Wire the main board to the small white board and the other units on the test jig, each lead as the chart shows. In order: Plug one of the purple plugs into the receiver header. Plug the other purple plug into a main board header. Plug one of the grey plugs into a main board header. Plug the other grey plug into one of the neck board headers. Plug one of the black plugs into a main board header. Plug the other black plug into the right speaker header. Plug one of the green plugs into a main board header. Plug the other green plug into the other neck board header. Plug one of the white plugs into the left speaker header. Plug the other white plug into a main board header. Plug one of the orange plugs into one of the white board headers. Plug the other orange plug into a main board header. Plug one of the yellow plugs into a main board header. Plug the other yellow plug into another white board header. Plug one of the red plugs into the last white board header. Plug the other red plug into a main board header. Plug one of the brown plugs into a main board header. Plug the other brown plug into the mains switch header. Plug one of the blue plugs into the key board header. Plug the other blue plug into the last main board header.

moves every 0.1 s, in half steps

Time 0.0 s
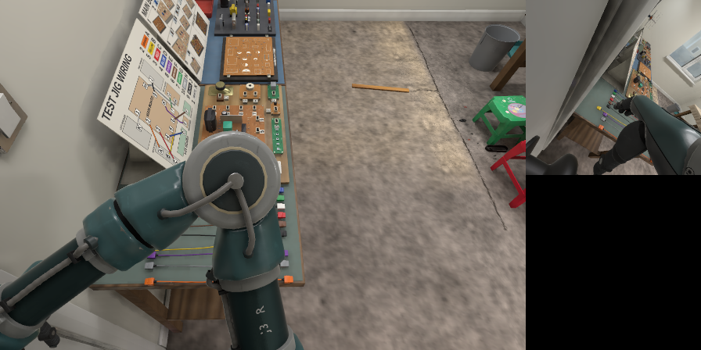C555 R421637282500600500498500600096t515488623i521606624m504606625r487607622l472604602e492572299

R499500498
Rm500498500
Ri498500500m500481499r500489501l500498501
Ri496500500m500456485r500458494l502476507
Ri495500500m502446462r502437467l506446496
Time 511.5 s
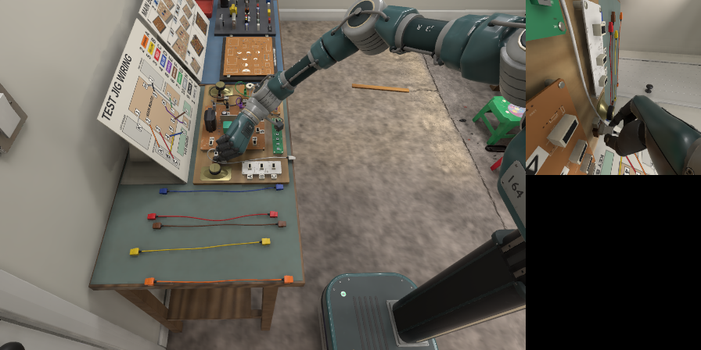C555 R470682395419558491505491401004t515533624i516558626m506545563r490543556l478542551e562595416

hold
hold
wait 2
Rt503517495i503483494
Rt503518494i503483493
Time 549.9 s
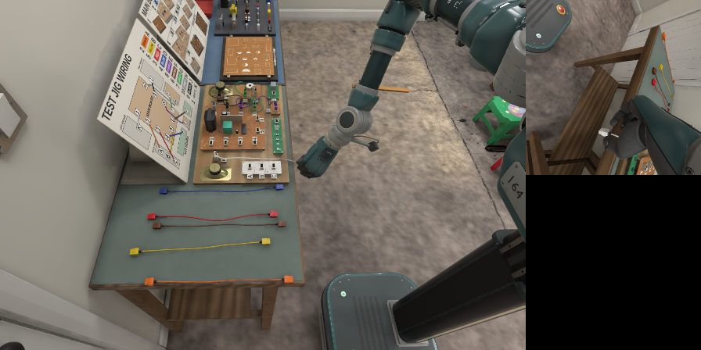C555 R537695395463580547464534413012t515528624i515566626m506544574r490540566l478539559e585578429

R502494503488474491500
R499494503489474493500
R499496503490478494500
R499496503491484496500
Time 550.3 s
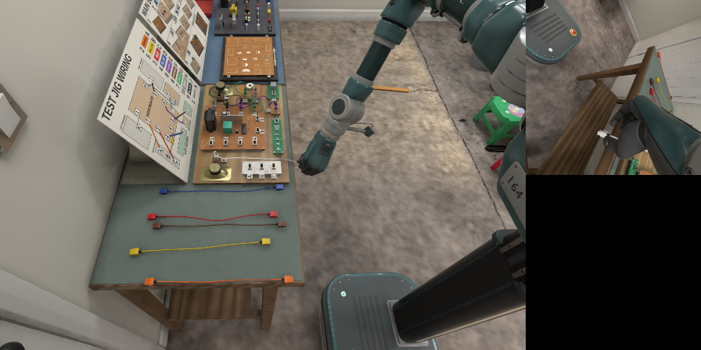C555 R536695395460585533482528406012t515528624i515566626m506544574r490540566l478539559e589575430

R496494500492488498500
R499496503494486497500
R501498506493480492500e506500499
R501498509492476491500
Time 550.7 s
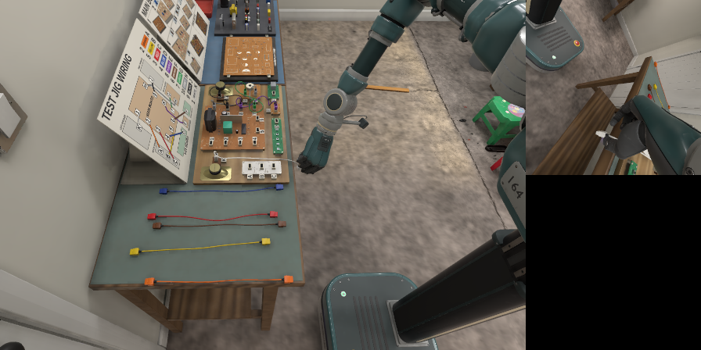C555 R536695396459588522496523403012t515528624i515566626m506544574r490540566l478539559e589575430

R502498511490472490500e511512498
R500496507486472492500
R498498508486472492500
R494498506487472494500t500501500e483514494
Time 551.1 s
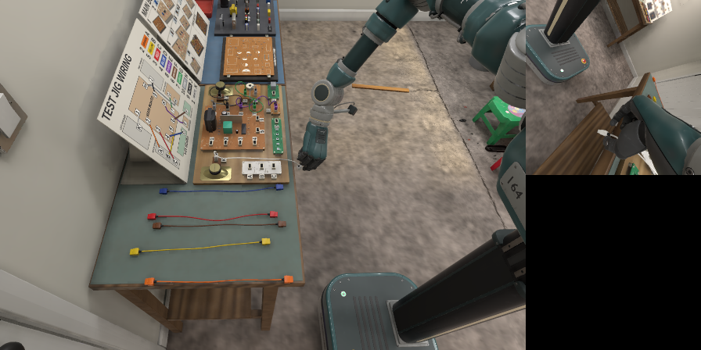C555 R535695398462592505518513402012t515528624i515566626m506544574r490540566l478539559e589577430

R496500505489472493500
R499500505488474491500e480522493
R496498505490480494500
R500500504494486494500
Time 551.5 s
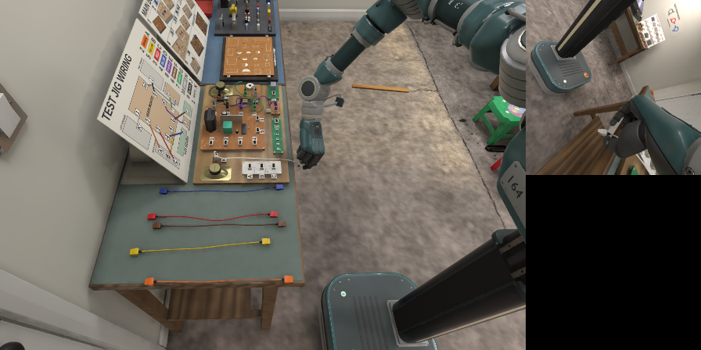C555 R535695399467594491535503406011t515529624i515566626m506544574r490540566l478539559e586581429

R500498500496492498500
hold
hold
hold
R499502498i500499500
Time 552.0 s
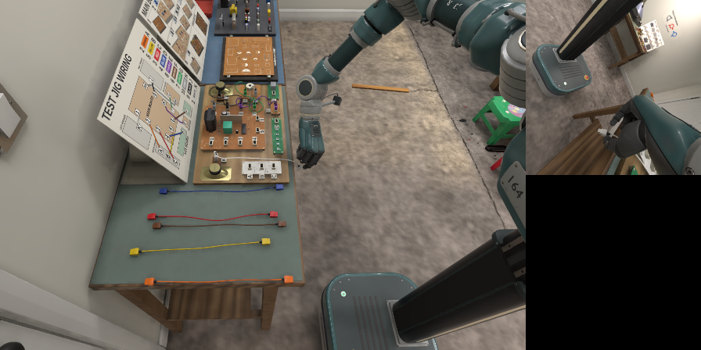C555 R535695399468594489537502407011t515529624i515565626m506544574r490540566l478539559e584582428

R498506497
R498508497e498512497
R499508498
R501510497
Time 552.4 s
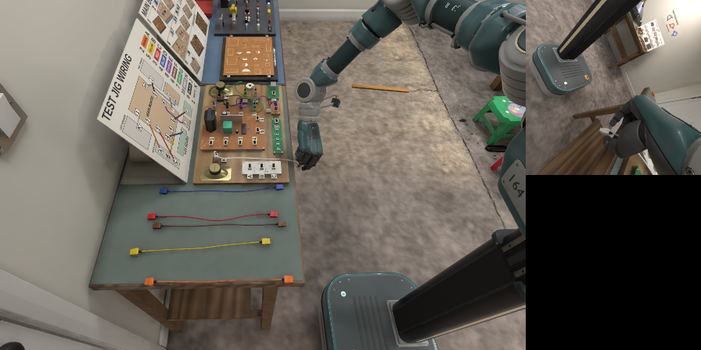C555 R534697399468594489537502407010t515529624i515565626m506544574r490540566l478539559e584584428

R498510497
R498510497t500501500e499514498
R498508497
R499506498
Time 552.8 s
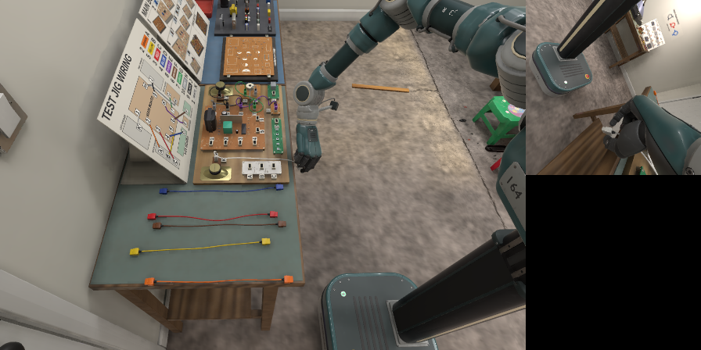C555 R533699398468594489537502407010t515530624i515565626m506544574r490540566l478539559e583586427

R499502498
hold
hold
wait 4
Rt500502500i501495500
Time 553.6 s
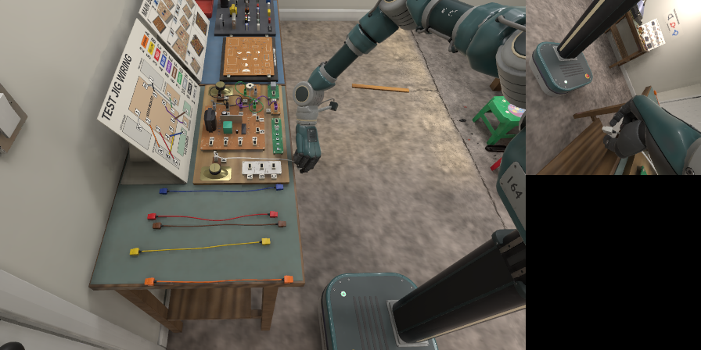C555 R533700398468594489537502407009t515530624i515565626m506544574r490540566l478539559e582586427

Rt500504500i501494500
Ri501493500
Rt499504500i500493500
Rt499504500i500494500
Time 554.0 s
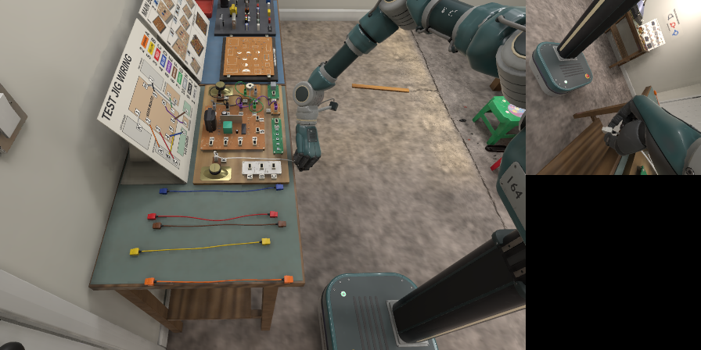C555 R533700398468594489537502407001t515534624i516557626m506544575r490540566l478539559e582586427

Rt500504500i501493499m501500500
Rt501503499i501494498m501500499
Rt501507497i501491496m500500497r500500498l501501498
Rt501509496i501491496r500500497l501501497
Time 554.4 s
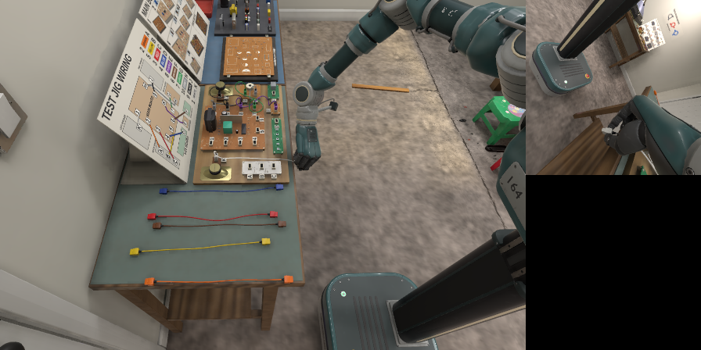C555 R533700398468594489537502407000t515534624i516554626m506544573r490540565l479539558e582586427

Rt501511497m500500497r500500497
Rm500500497r500500497l501500498
Rt501509498i502491497m500500497r500500497l500500498
hold
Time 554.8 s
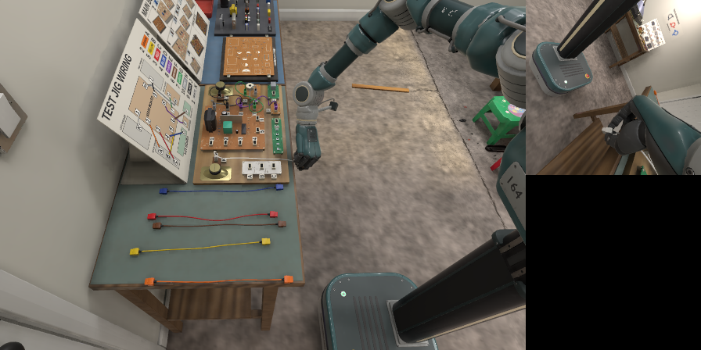C555 R533700398468594489537502407000t515535624i517555626m506544569r490540561l479540555e582586427

Rt501511497i502488496m500500497r500500497l500500498
Rt502514496i502485495m500500497l500501498
Rt502515495m500500497r500501497l500501498
Ri502485494m500500497l500501498
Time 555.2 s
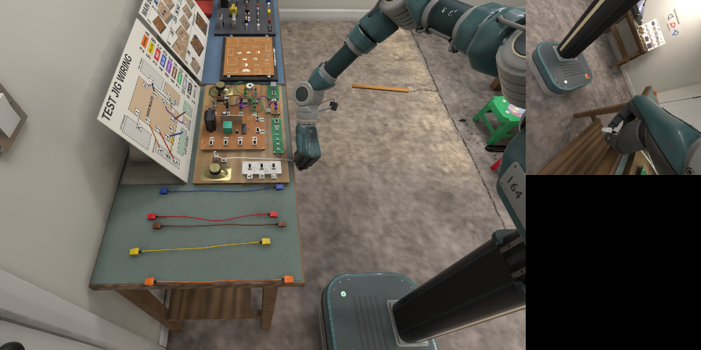C555 R533700398468594489537502407000t515535624i516554626m506544566r490540558l478540553e582586427

Rm500500497r500501498
Rt502514495m500501498r500501499l500501499
Rr500501499
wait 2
R502494496r500501499
R503486498
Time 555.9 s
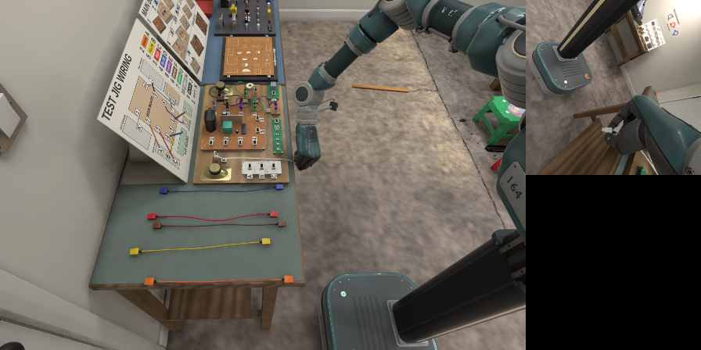C555 R533699398468594489537502407000t515535624i516554626m506545563r490542556l478542551e583586427

R503476498e519494505
R503470498
R503464498
R496456498500504500500
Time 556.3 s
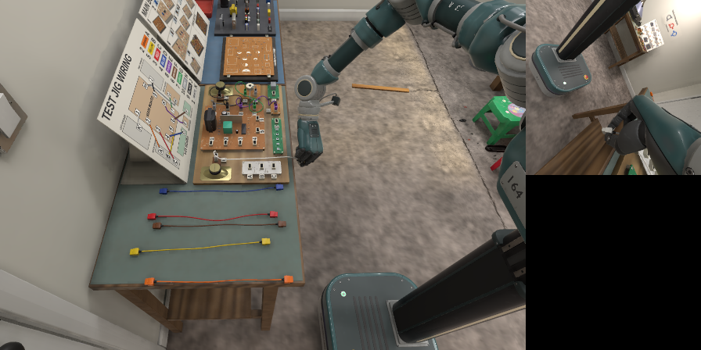C555 R533693398468594489537502407000t515535624i516554626m506545563r490542556l478542551e587583429

R493450495500508500500
R492448493500508500500
R489448493500512500500
R483448494500514500500
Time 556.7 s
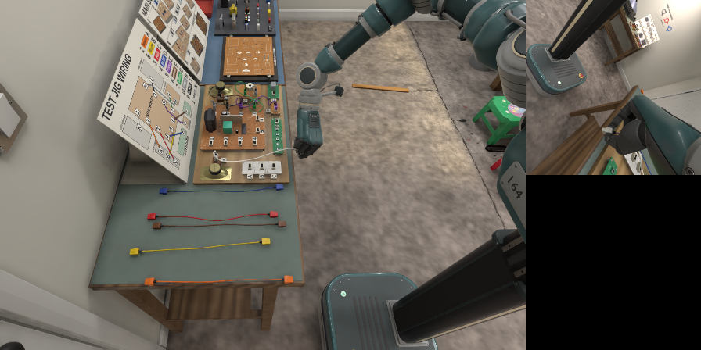C555 R531682397467594492531502405000t515535624i516554626m506545563r490542556l478542551e592577430

R477450492498518501500
R473452490498520501500
R471452489498522501500
R467454487498524501500
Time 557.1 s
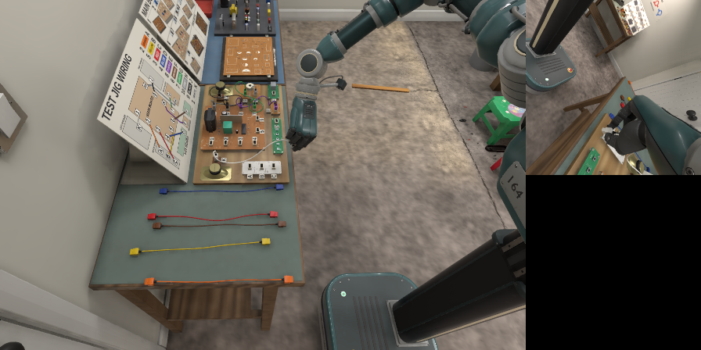C555 R525672396466594496516501401000t515535624i516554626m506545563r490542556l478542551e596574431

R463454489500524500500
R463458489500524500500
R462460490498526501500
R462460490499528503500
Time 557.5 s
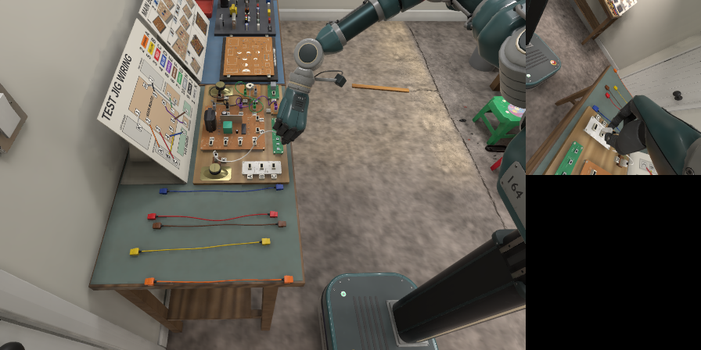C555 R516663394466594501497500400000t515535624i516554626m506545563r490542556l478542551e597572431

R462462490501528502500
R461462488500528500500
R458464487500528500500
R455466487501528502500
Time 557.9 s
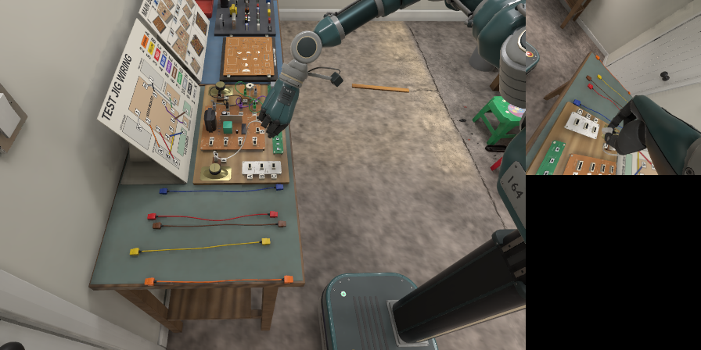C555 R507655393467594509476501403000t515535624i516554626m506545563r490542556l478542551e596572431

R455468487501528502500
R455468487500528500500
R458470487501528502500
R462472490502528503500
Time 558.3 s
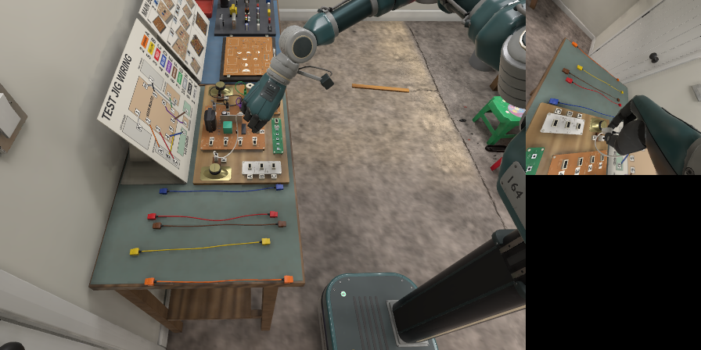C555 R497648391469594516456501410000t515535624i516554626m506545563r490542556l478542551e592573430

R464474493502528503500
R465480495505528504500
R466484497507528505500
R467486498508528507500
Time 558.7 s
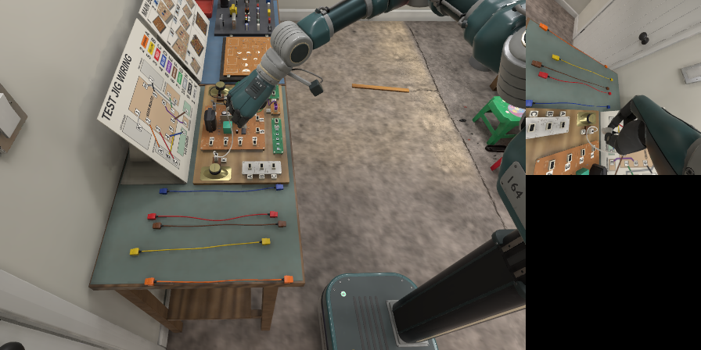C555 R489644391471592526438502421000t515535624i516554626m506545563r490542556l478542551e588575430

R470490501509526508500
R471494503509526508500e476504495
R471498503509526508500
R469496502512526509500
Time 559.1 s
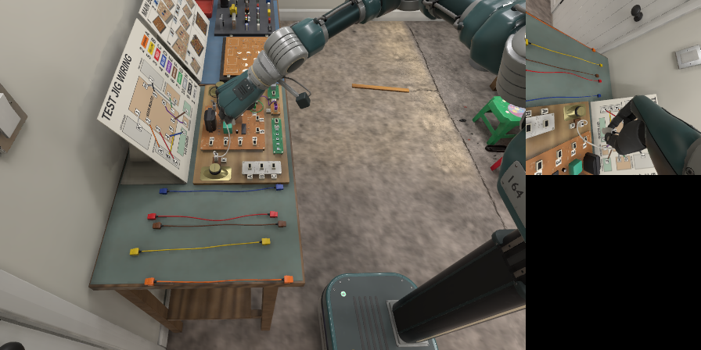C555 R482643392472588537424503435000t515535624i516554626m506545563r490542556l478542551e582577428

R471498503512526509500
R471494503512526509500
R471496503512526509500
R471496503511526507500
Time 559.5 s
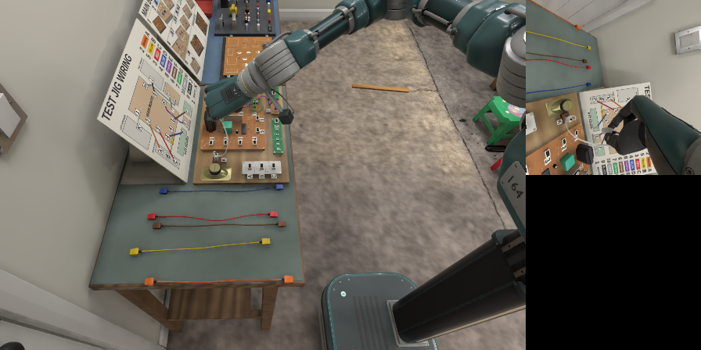C555 R475642394475583550412503452000t515535624i516554626m506545563r490542556l478542551e575581426

R471498505509524508500
R473502509510524510500
R475510512512526509500
R476516514511526507500
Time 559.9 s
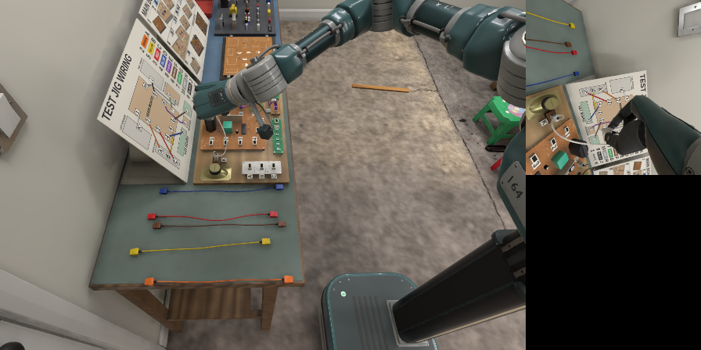C555 R468643397481577561405500470000t515535624i516554626m506545563r490542556l478542551e567586422

R477520516509526508500
R479524519509526508500e465518476
R482526522508524507500
R484526521507520508500
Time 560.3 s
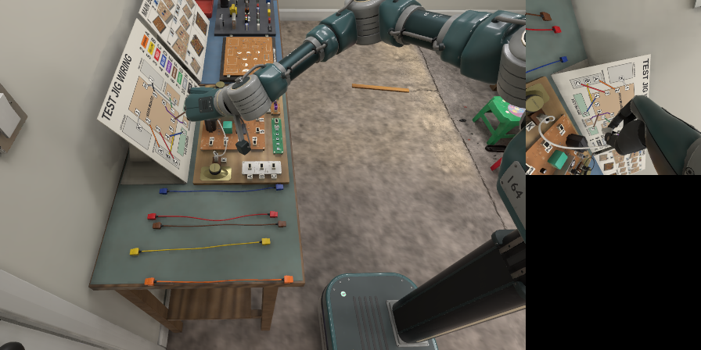C555 R463648402489572568401496489000t515535624i516554626m506545563r490542556l478542551e559590416

R490526515506516506500
R493520511505514504500
R496512509504510502500
R496508505504506502500
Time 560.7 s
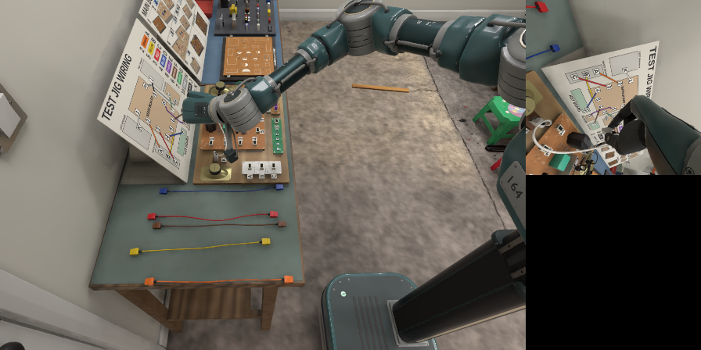C555 R461653405495570571400493499000t515535624i516554626m506545563r490542556l478542551e556594413

R499502503
hold
hold
hold
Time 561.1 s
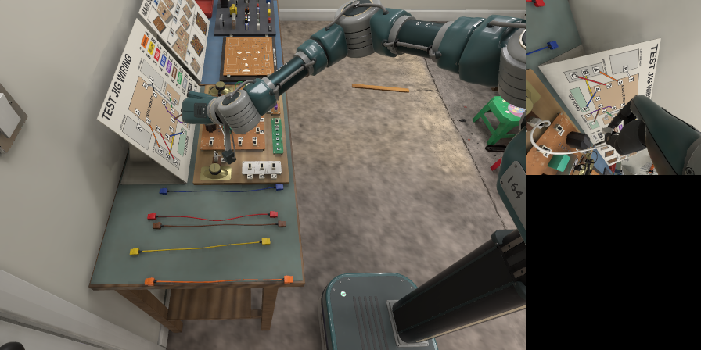C555 R461653406495569572400493500000t515535624i516554626m506545563r490542556l478542551e555594413

Rt503515495i502486495r499501500
R501498497500502500500t503517494i503485494
Rt503518494i503484494
Rt503518493i503483493
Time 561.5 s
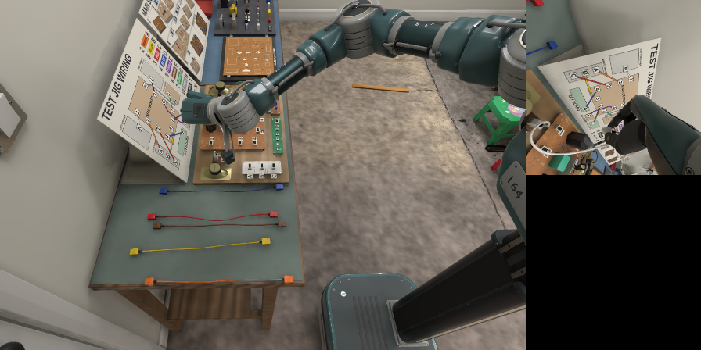C555 R461653406496569572400493501000t515536624i517555626m506545563r489543556l478542551e555594412

R503498498
hold
hold
hold
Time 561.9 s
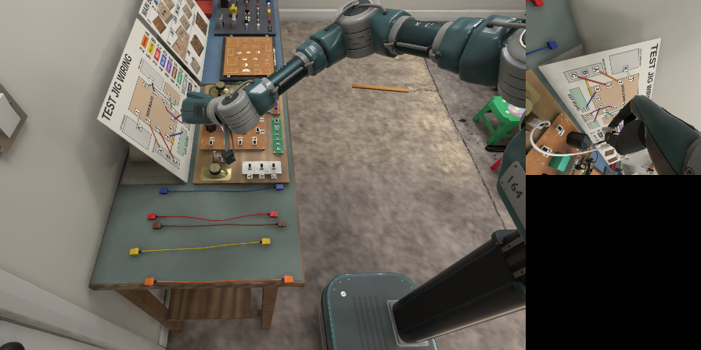C555 R461653406496569572400493501000t516536624i516555626m506545563r489543556l478542551e555594412

R502504499503500501500
R502508499
R502514499505498501500
R503518501509498504500
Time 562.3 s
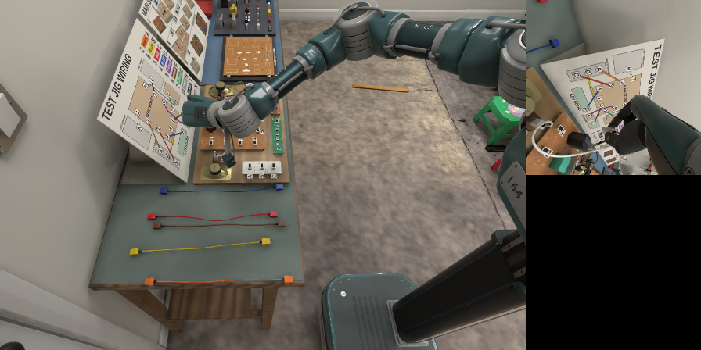C555 R461655406495567574400492500000t516536624i516555626m506545563r489543556l478542551e555595412

R505526504512498505500
R503530505514498504500
R502530503512498505500
R504530502511500503500
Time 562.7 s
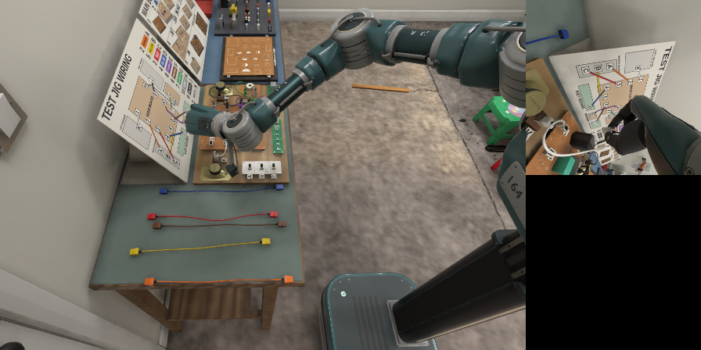C555 R461662407492560580401489498000t516536624i516555626m506545563r489543556l478542551e554599409

R505530501509500504500
R505530501508498502500
R505530501
R506530499503500501500
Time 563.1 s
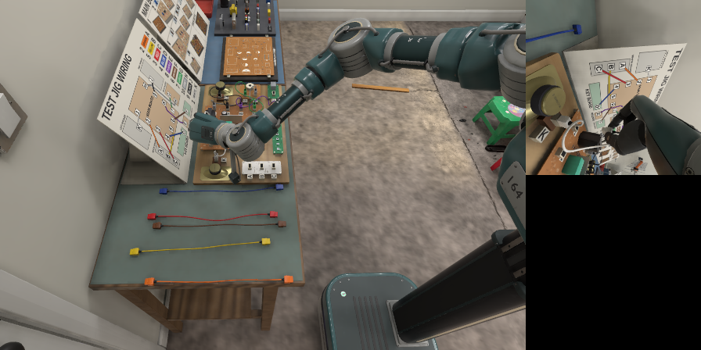C555 R462669408491556583401488497000t516536624i516555626m506545563r489543556l478542551e554603407

R505526497
R505520497e493506492
R504514500
R503510498
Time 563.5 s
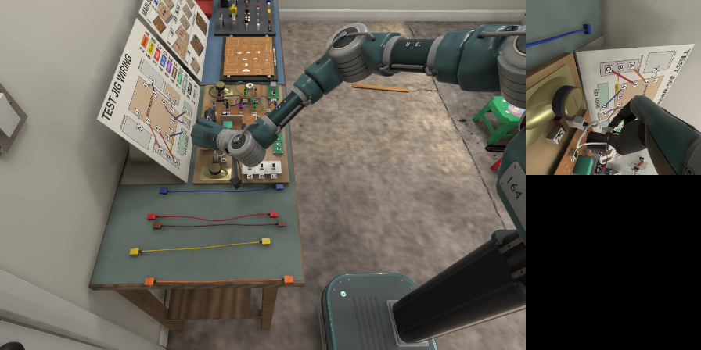C555 R462674408491555583401488497000t516536624i516555626m506545563r489543556l478542551e553605405

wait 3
Rt502517494i503482493
hold
hold
R502500499497500499500
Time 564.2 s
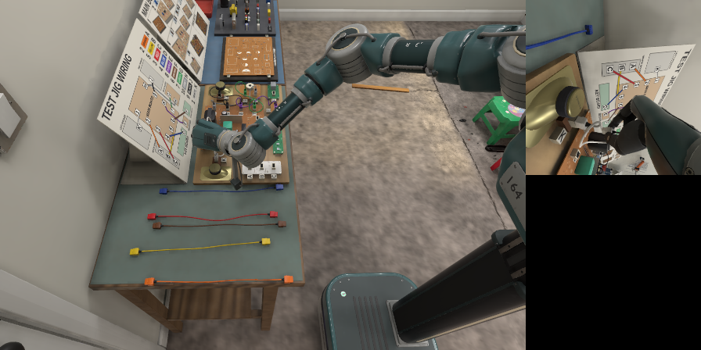C555 R462674408491555583401488497000t515536624i516555626m506545563r489543556l478542551e553606405

R502504499495498499500
R504506500495496499500
R504506500492496498500
R504506500492496498500
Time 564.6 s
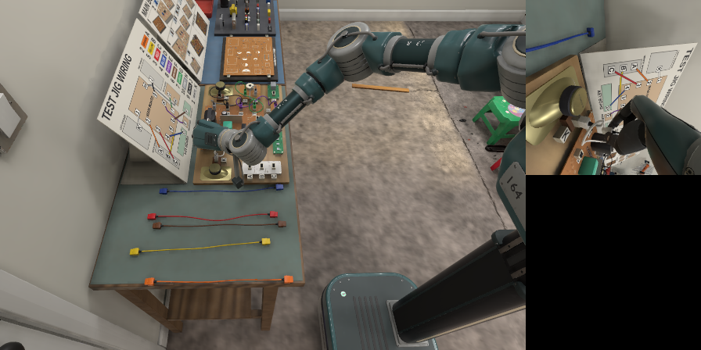C555 R463676408490559580401489496000t515536624i516555626m506545563r489543556l478542551e554605406

R504508500492496498500
R506508499492496498500
R505508497492496498500
R504508500492496498500
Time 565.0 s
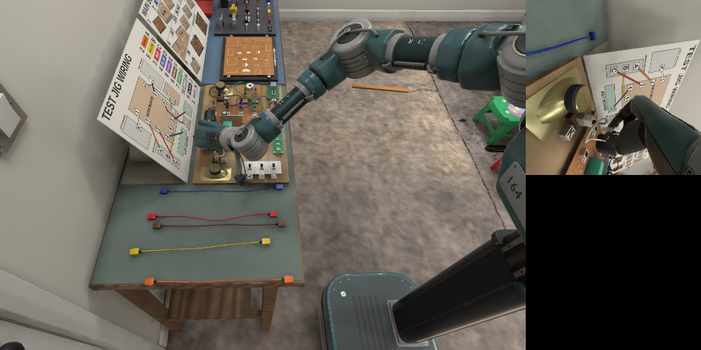C555 R463678408489564576401490493000t515536624i516555626m506545563r489543556l478542551e555604408

R503506501492496498500
R503504501493498500500
hold
hold
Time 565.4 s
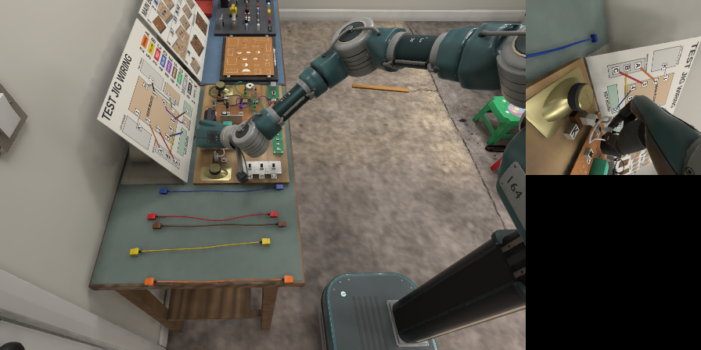C555 R463679408488568572401491492000t515536624i516555626m506545563r489543556l478542551e557604409

hold
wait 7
R501500497499500503500
R501502497499502503500
R501504497499502503500
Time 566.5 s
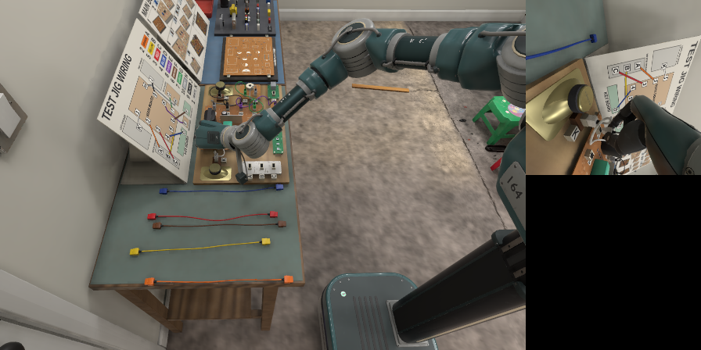C555 R463680408488568572401490493000t515536624i516555626m506545563r489543556l478542551e556605409

R501504497499502503500
R502500499
hold
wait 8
R502500499
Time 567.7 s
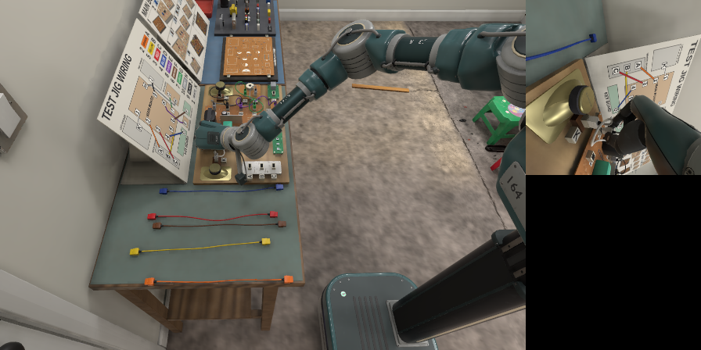C555 R463680408488568572401489494000t515536624i516555626m506545563r489543556l478542551e556605408

hold
R501502497
hold
R502500499
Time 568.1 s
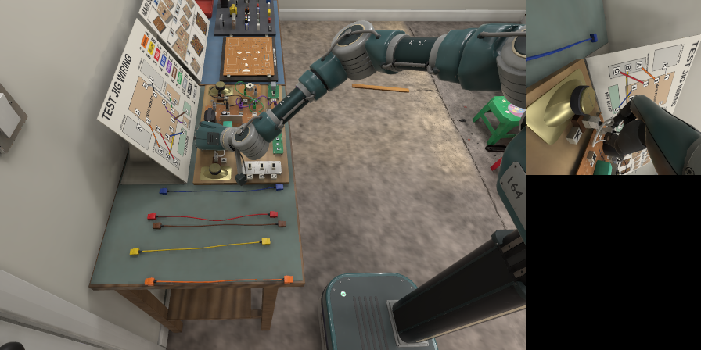C555 R463681408488568572401489494000t515536624i516555626m506545563r489543556l478542551e556605408

R502502499
hold
R502502499
R502502499
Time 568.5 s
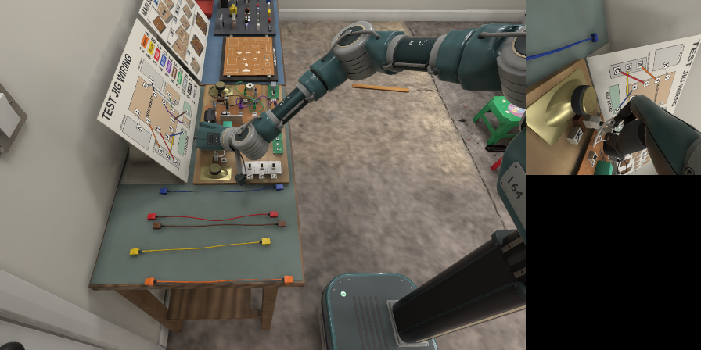C555 R463681408487568572401489494000t515536624i516555626m506545563r489543556l478542551e556606408

R502502499
R502504499
R502498499
hold
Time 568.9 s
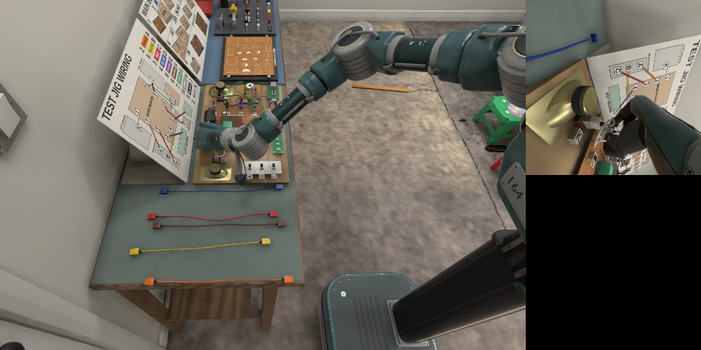C555 R463681408488568572401489494000t514536624i516555626m506545563r489543556l478542551e556606408

hold
hold
hold
hold
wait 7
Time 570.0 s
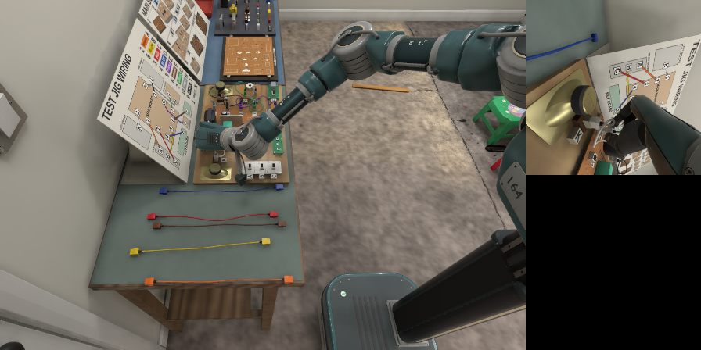C555 R463681408487568572401489494000t515536624i516555626m506545563r489543556l478542551e556606408

hold
hold
R502498496
hold
R502500499
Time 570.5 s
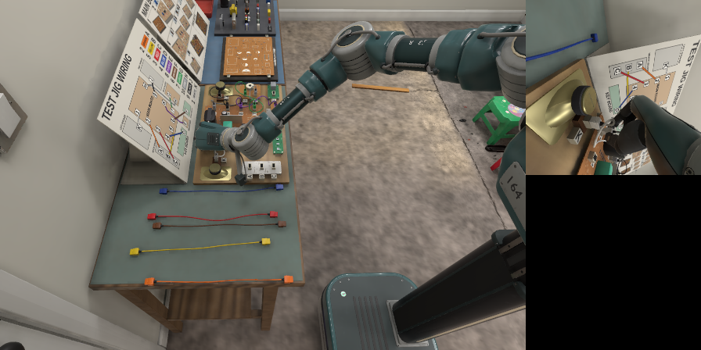C555 R463681408488568572401489494000t515536624i516555626m506545563r489543556l478542551e556606408

hold
R502502496
hold
R503504498t504516494
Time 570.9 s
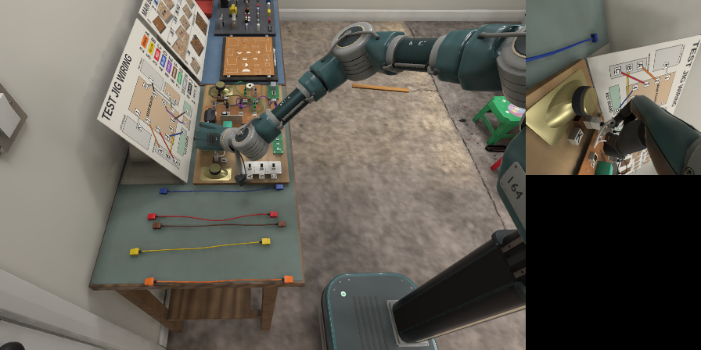C555 R463682408487568572401488494000t514536624i516555626m506545563r489543556l478542551e556606408

hold
R502498499
hold
hold
hold
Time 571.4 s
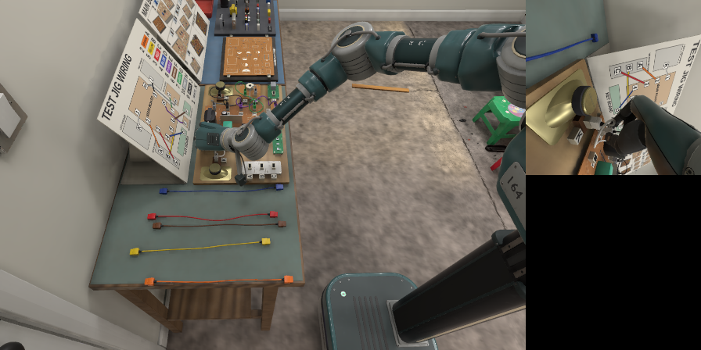C555 R463681408487568572401489494000t515536624i516555626m506545563r489543556l478542551e556606408

hold
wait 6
R503498498
R502496496
hold
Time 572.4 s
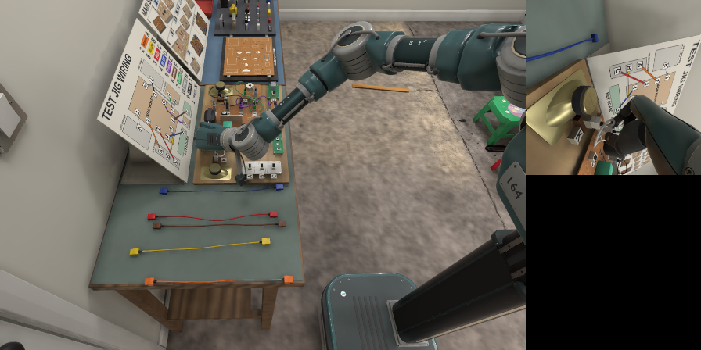C555 R463681408488568572401489494000t515536624i516555626m506545563r489543556l478542551e556606408

R503494498
hold
R501496497
hold
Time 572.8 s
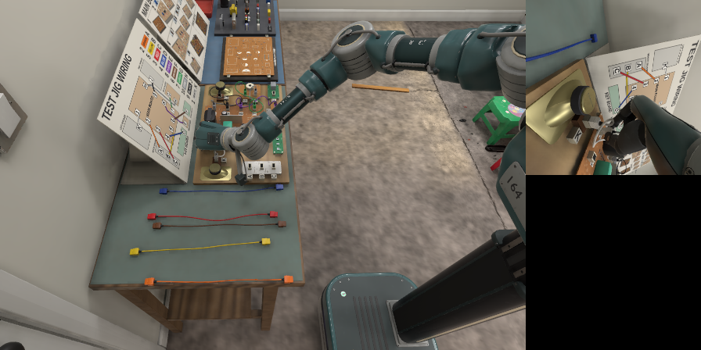C555 R463681408488568572401489494000t516536624i516555626m506545563r489543556l478542551e556606408

hold
hold
hold
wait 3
R502498499499500503500
